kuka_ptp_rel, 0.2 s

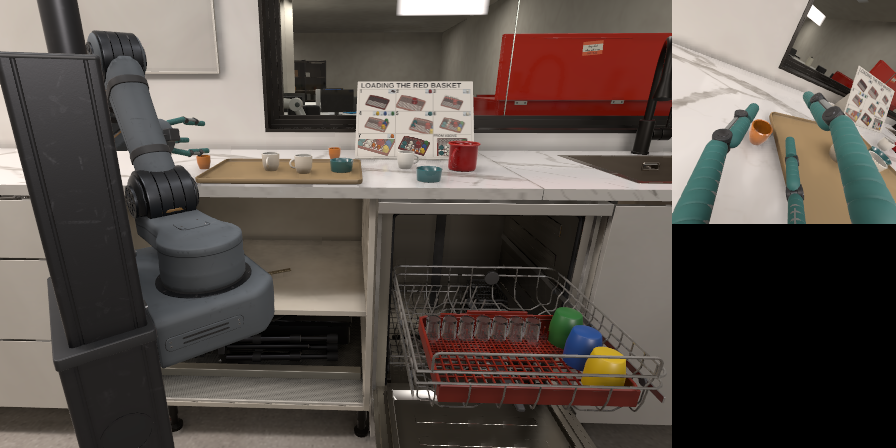R joints -96 0 25 119 -131 82 -128, 260 629 804, 84 53 -12, 28 -23 93, 77. Torso joints 590. Base. Camera -113 -624 958, 55 77 -33, 81 -58 0

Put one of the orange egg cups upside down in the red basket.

PTP_REL {A1 -0.68, A2 -0.76, A3 2.92, A4 2.21, A5 -4.71, A6 4.26, A7 -9.29}
